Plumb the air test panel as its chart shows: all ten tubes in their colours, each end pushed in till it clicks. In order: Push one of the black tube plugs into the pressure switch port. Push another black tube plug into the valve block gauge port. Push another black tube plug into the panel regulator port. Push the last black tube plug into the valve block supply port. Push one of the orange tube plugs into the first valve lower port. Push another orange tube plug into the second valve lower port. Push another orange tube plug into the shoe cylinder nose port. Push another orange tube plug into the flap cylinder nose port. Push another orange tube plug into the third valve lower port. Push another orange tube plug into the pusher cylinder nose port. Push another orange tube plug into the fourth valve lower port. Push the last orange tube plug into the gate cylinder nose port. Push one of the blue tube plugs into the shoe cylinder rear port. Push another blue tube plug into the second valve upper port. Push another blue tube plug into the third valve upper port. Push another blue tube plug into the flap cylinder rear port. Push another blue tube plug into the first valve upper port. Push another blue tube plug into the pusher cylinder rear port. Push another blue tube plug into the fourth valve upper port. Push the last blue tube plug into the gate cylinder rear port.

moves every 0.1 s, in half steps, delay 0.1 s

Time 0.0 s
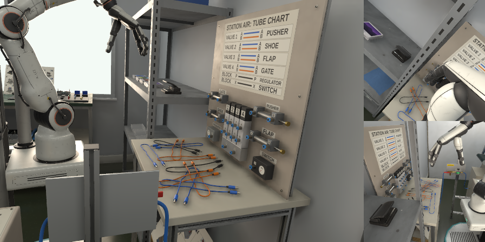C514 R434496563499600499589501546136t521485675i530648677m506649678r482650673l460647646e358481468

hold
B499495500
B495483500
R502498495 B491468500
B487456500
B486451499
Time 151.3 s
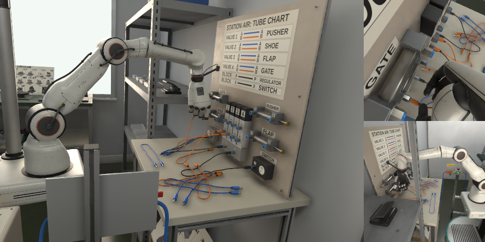C514 R530569577503577564522562425010t524544655i525590657m509562603r486558589l469556579e430494501

R465488413483502489500m500500502r500500503l501499505
R459494404481502488500r500500502
R450502403479502491500r500499502
R445506406480502493500
R445508407482502492500
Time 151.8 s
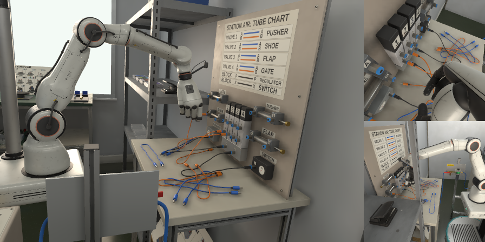C514 R520568554512584553527549417010t524544655i525590657m509562605r486558593l470555584e416482490

R447508405483502489500
R447508405483502489500
R448508409483502489500
R456508425486502490500
R465506441489502494500
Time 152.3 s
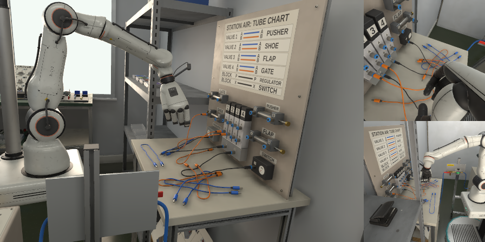C514 R506571526523588541531533411010t524544655i525590657m509562605r486557594l470555584e393474475

R477502457
R485500472494502500500
R493500488
hold
hold
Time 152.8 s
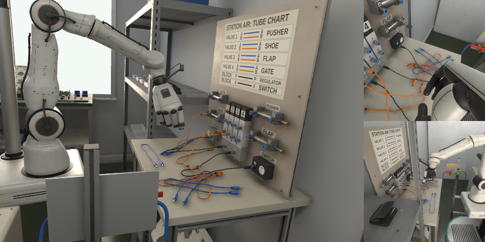C514 R502572520524590537530529409010t524544655i525590657m509562605r486557594l470555584e389474472

hold
hold
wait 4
Rt505502501i499504502m500500502
Rt535519502i497528511m499500520r500499507l500500502
Rt559543491i498570507m496541565r498513549l499500520
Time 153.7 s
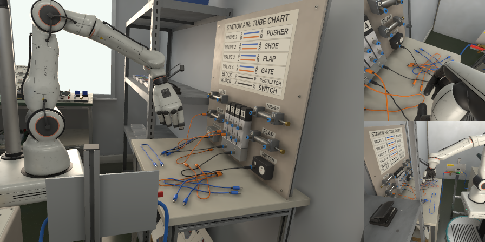C514 R502572520524590537530529409009t537549657i523600662m509560612r486557596l470555585e389474472

Rt558564472i509595484m496616561r492573576l489531557
Rt528572456i513572474m499642515r490634541l474591551
R499498498t493561458i513537476m501600476r493620496l475609513
Rt484535476i507514487r498562474l484574482
Rt492512491i504504496m500506495r500516488l497524485
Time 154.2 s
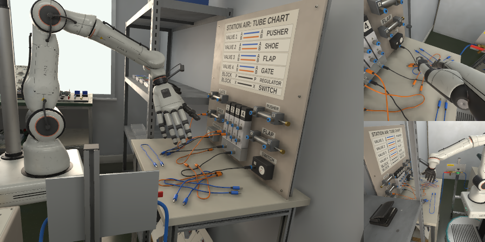C514 R502572520524590537530529409042t588640609i536700642m506708655r476690653l444656637e389474472

Rt495495508i503490510m500472517r500489508l499502498
Rt491482520i503475522m501393521r504429525l504467517
Rt479474524i503469524m502356466r508369489l518409508
Rt469475519i501468520m502394416r509382431l524394460
R499498498500500500500t475484510m501462426r499442415l516433432
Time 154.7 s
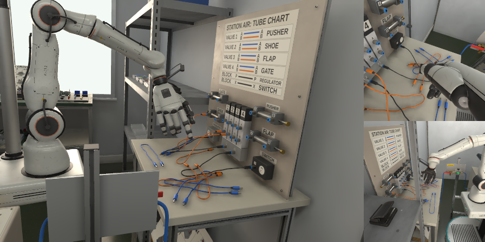C514 R502572520524590537530529409000t559620632i541668667m508559623r484562634l459569632e389474472

R499500498t487493502i499488506r502492451l508484450
Rt498497499m500501493r502500490l503501481
Rt501497499i500498501m500501497r501500496l502501494
R503506492496498501500
R512520481491492504500t499499500r500501497
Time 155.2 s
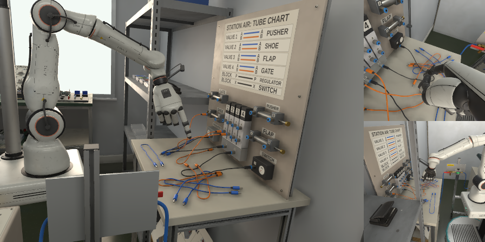C514 R502572519523590536531529409000t547611634i541656673m508557591r486553584l469553578e390474472

R523536465482486509500
R532550449473482514500
R537560441470480516500
R539566440470478516500
R537564439470476516500
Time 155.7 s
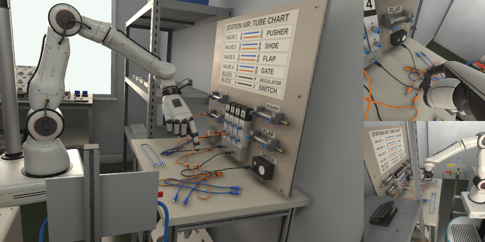C514 R510587505505598517544513411000t546611634i541656673m508557591r486553584l469553577e404476479

R533556434468476517500
R529550442472478515500
R527546464480484510500
R524538484488492502500
R518528495
